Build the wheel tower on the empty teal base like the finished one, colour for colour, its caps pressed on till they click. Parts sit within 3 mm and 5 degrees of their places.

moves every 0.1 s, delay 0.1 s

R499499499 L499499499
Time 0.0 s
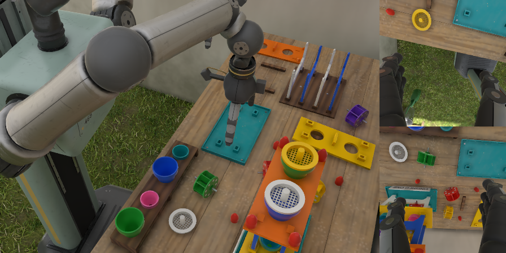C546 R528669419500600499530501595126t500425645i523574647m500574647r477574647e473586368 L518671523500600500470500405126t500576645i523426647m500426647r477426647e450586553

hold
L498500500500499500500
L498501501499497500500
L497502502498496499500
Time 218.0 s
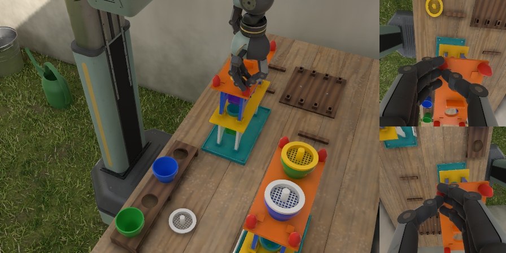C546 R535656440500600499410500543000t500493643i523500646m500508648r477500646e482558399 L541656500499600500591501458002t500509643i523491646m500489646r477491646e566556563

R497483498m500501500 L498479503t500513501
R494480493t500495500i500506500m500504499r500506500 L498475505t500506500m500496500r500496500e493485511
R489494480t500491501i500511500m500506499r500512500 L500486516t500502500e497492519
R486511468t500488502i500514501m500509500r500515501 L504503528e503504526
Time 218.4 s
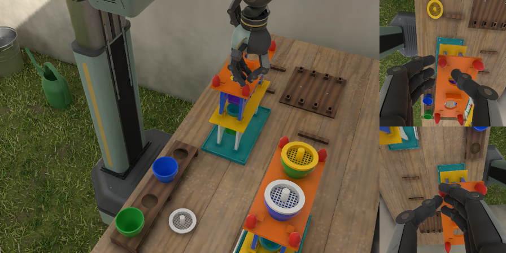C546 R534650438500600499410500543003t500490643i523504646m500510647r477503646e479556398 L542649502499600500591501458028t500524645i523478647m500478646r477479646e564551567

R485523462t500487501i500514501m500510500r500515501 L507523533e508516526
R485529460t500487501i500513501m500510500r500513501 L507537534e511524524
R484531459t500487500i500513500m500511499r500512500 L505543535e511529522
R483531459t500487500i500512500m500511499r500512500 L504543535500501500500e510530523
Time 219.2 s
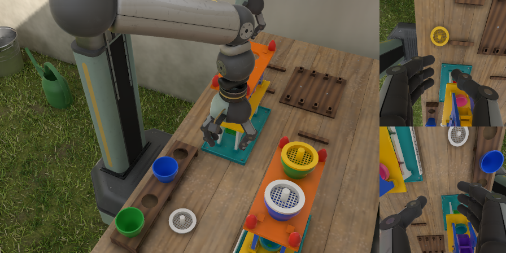C546 R521674403499600500410500543056t500461645i523535647m500535647r477535647e460570383 L546679531498600500590502457029t500524645i523478647m500478647r477478646e570570589

R473526465t500487500i500512500m500512500r500512500e473525490 L505537531e497538531
R466523468499501500500t500487500i500512500m500511500r500512500e466525491 L503532526e494533527
R459518474t500492500m500508500 L502525520e494529522
R453515479500500500500t500496500e456519497 L501519516
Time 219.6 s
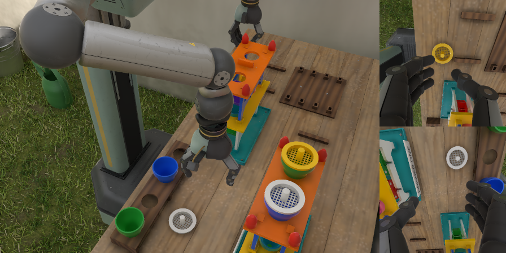C546 R509686387499600499410499543085t500447645i523549647m500549647r477549647e446581378 L548695544498600500591502458029t500524645i523478647m500478647r477478646e568586603

R451510484t500500499e450521500 L501510509500500500500
R448508487t500501500
R448506489t500501500
R448507491
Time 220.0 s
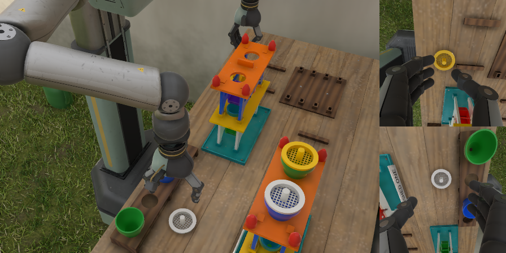C546 R487690380500600500410500543088t500446645i523552647m500552647r477552647e423589378 L548698547498600500591502458029t500524645i523478647m500478647r477478646e566591608

R449507490
R452508491500500501500
R458514492
R467519494
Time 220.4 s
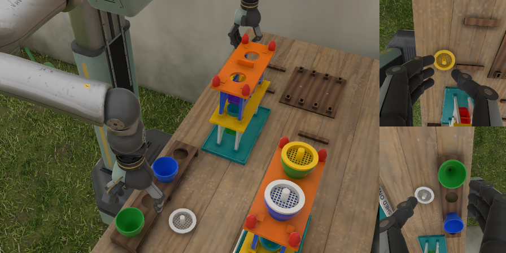C546 R466694376499600500410499543088t500446645i523552647m500552647r477552647e401597384 L548698547498600500591502458029t500524645i523478647m500478647r477478646e566591608

R481522497 L500500501
R493520499
R498513500
hold
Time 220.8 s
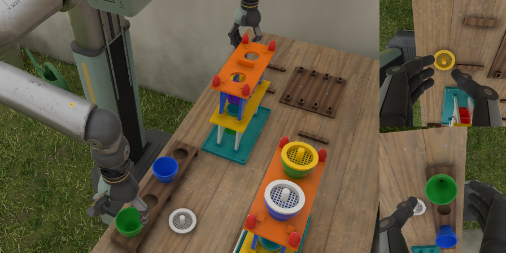C546 R459703374499600500410499543088t500446645i523552647m500552647r477552647e396599387 L548698547498600500591502458029t500524645i523478647m500478647r477478646e566591608

hold
hold
hold
hold
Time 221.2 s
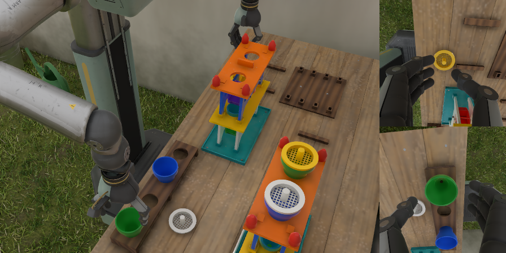C546 R459704374499600500410499543088t500446645i523552647m500552647r477552647e396599387 L548698547498600500591502458029t500524645i523478647m500478647r477478646e566591608

R501499501
hold
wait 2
R501501503
R503505504500501499500
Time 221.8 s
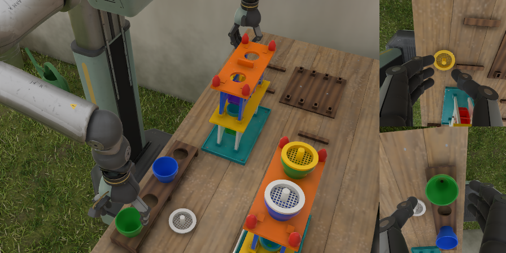C546 R459704374499600500410499543088t500446645i523552647m500552647r477552647e396599387 L548698547498600500591502458029t500524645i523478647m500478647r477478646e566591608

R502509503
R500511501
R499515501
R499517501
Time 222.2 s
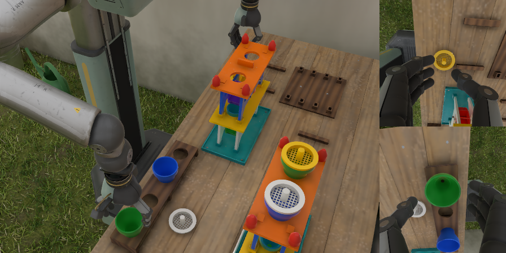C546 R460707375499600500410499544088t500446645i523552647m500552647r477552647e398598386 L548698547498600500591502458029t500524645i523478647m500478647r477478646e566591608

R500515501
R500511501
R499505501
R499501501500499499500
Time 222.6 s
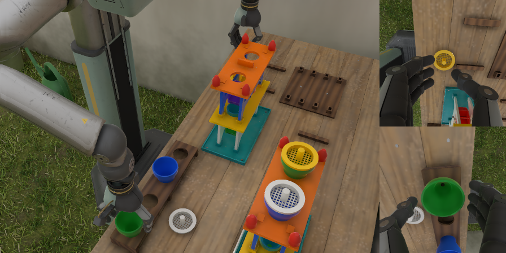C546 R460714375499600500410499544088t500446645i523552647m500552647r477552647e402598384 L548698547498600500591502458029t500524645i523478647m500478647r477478646e566591608

hold
R500499501500500500500
R500499501
Rt500502500i500499500m500499500r500498500
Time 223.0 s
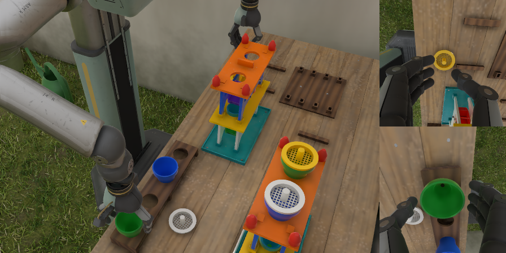C546 R460715375500600501410500543088t500446645i523552647m500552647r477552647e402598384 L548698547498600500591502458029t500524645i523478647m500478647r477478646e566591608

Rt500505500i500496500m500495500r500495500
hold
Rt500504500i500496500m500495500r500495500
Ri500496500m500495500r500495500
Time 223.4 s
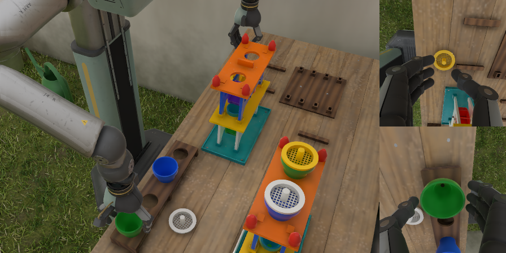C546 R460715375500600501410499543083t500449645i523550647m500549647r477549647e402598384 L548698547498600500591502458029t500524645i523478647m500478647r477478646e566591608

Rt500502500i500496500m500495500r500495500
Rt500503500i500495500m500495500r500495500
Rt500503500i500495500m500495500r500495500
Rt500504500i500495500m500495500r500495500
